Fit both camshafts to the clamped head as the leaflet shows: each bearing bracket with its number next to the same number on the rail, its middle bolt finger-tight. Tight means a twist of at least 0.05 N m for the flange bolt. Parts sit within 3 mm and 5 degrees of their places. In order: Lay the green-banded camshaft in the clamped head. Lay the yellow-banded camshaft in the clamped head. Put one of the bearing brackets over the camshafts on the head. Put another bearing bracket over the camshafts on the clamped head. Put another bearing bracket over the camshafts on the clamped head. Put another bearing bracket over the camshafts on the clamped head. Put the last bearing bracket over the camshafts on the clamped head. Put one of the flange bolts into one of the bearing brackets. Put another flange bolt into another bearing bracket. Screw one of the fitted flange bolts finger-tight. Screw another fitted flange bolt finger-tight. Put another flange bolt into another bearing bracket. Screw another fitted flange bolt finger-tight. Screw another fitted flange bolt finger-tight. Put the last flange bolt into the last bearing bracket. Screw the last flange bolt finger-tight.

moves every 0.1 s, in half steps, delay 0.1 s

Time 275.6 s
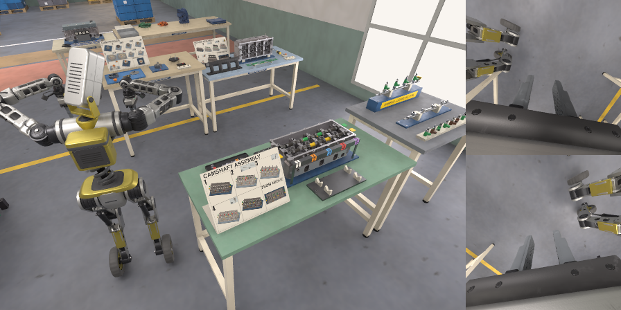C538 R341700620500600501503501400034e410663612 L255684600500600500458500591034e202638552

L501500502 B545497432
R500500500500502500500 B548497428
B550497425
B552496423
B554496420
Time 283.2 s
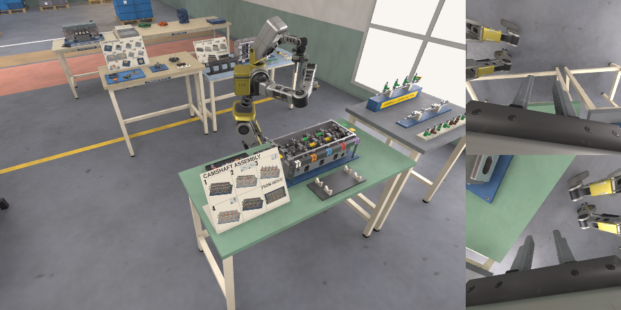C538 R617700650501600500404500529034e585663585 L625685738500600500599500511034e601638802

B519499438
B516499447
B513499457
R501500502 B510500468
L499500503 B507500479
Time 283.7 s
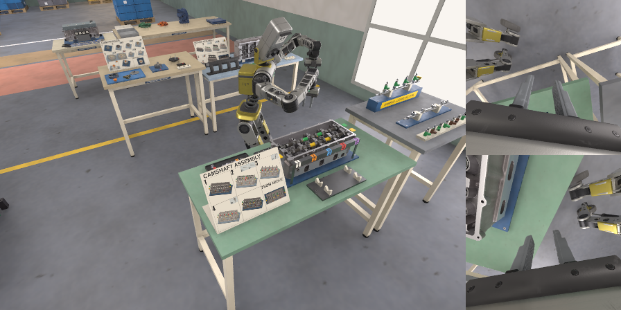C538 R614700633501600500411500546034e572663577 L639685718500600500600500492034e623638788

B503500491
L499500503 B501500498
B500500499
R501500502 B501500496
B502500494
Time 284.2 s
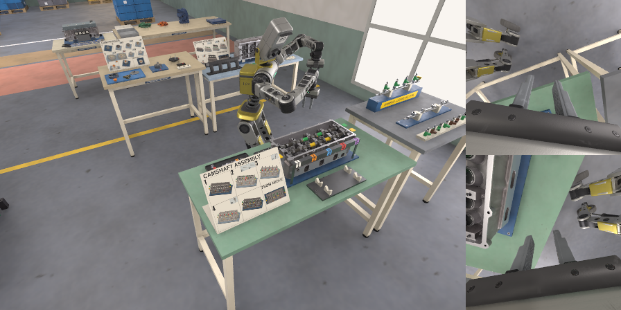C538 R613700630501600500413500550034e569663575 L641685714500600500599500487034e629638784

B502500493
B503500492
B503500491
B503500489
B504500488
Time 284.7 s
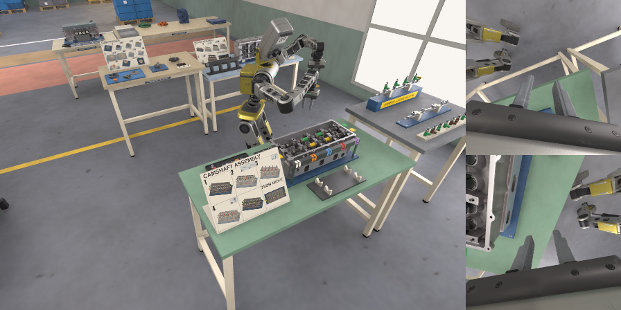C538 R613700627501600500415500553034e567663574 L643685710500600500599500484034e633638781

B504500487
B504500486
B505500485
B505500485
B505500484
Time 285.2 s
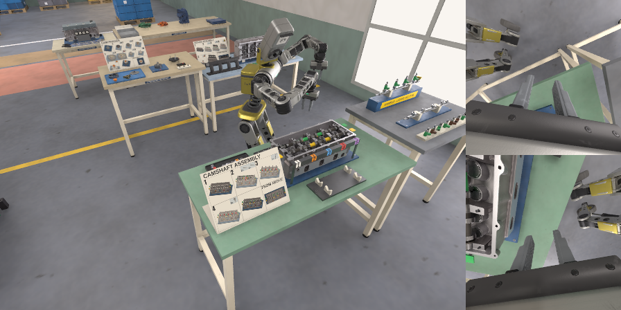C538 R611700623501600500418501557034e562663572 L646685704500600500598500479034e640638775

B505500483
B506500483
B506500483
B505500482
B505500482
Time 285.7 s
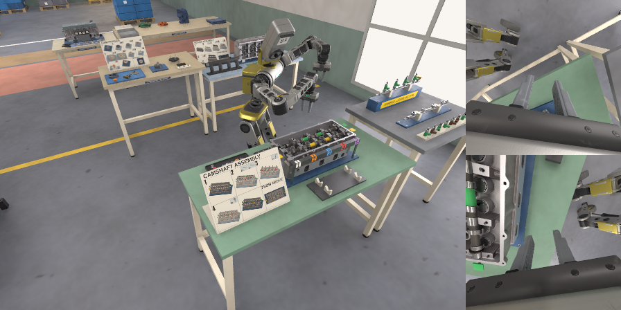C538 R609700618501600500421500562034e558663570 L648685697500600500596500474034e646638769

B506500483
B506500483
B505500483
B505500484
B505500484
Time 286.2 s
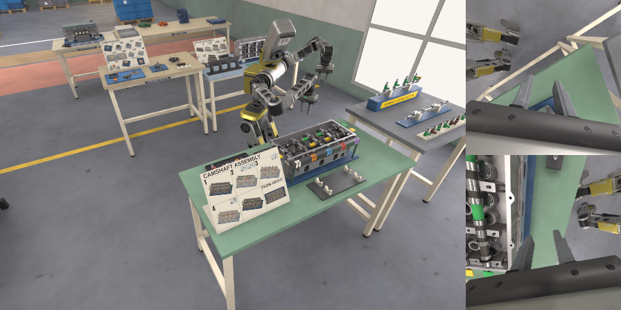C538 R606700612501600500426500567034e551663568 L651685688500600500594500467034e654638759

B505500485
B504500486
B504500487
B504500488
B503500490
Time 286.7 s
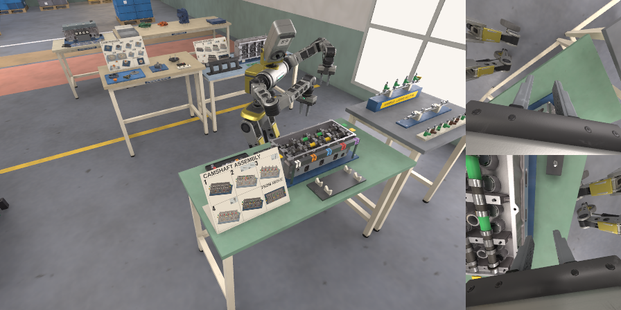C538 R604700608501600500430500571034e546663567 L652685682500600500592500462034e660638753

B503499491
B502499492
B502500493
B502501495
B501500497
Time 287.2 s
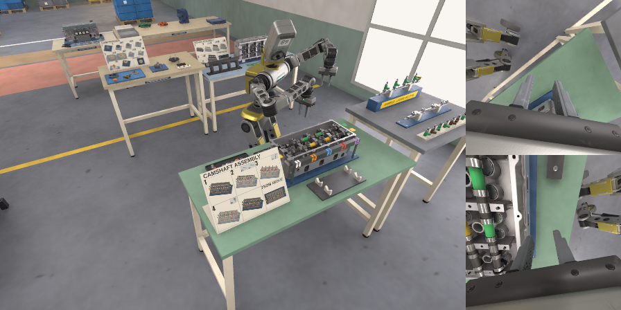C538 R602700606501600500432500573034e544663567 L653685678500600500591500459034e662638749

B501500498
hold
hold
hold
hold
